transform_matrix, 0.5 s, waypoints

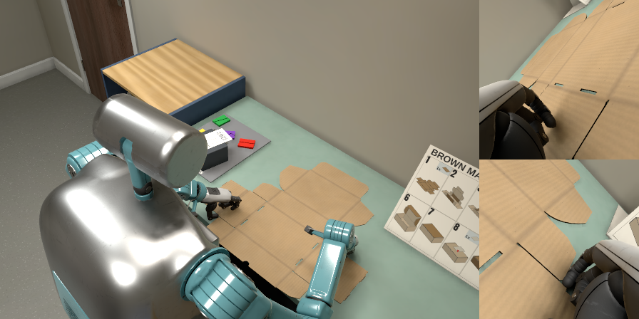R 537 -202 -1, -13 -1 -99, 99 6 -13, 27, tips 16 17 106, 16 76 107, 6 44 74. L 405 167 1, 16 -6 -98, -93 32 -17, 27, tips 16 -18 107, 16 -76 107, 6 -44 75. Base. Camera -238 -596 1146, 50 54 -67, 73 -68 0
right matrix: -0.059 0.990 -0.131 0.537 0.998 0.059 -0.005 -0.202 0.002 -0.131 -0.991 -0.001; gripper: 0.027; thumb: 0.016 0.017 0.106; index: 0.016 0.076 0.107; middle: 0.006 0.044 0.074
left matrix: -0.328 -0.930 0.164 0.405 -0.945 0.323 -0.059 0.167 0.002 -0.174 -0.985 0.001; gripper: 0.027; thumb: 0.016 -0.018 0.107; index: 0.016 -0.076 0.107; middle: 0.006 -0.044 0.075
base: 0.000 0.000 0.000

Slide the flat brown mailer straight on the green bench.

right matrix: 0.004 0.990 -0.139 0.525 1.000 -0.004 0.001 -0.196 0.001 -0.139 -0.990 -0.001; thumb: 0.016 0.017 0.107; index: 0.016 0.076 0.108; middle: 0.006 0.043 0.073
left matrix: -0.185 -0.975 0.119 0.429 -0.983 0.183 -0.030 0.194 0.008 -0.122 -0.992 0.017; thumb: 0.017 -0.017 0.106
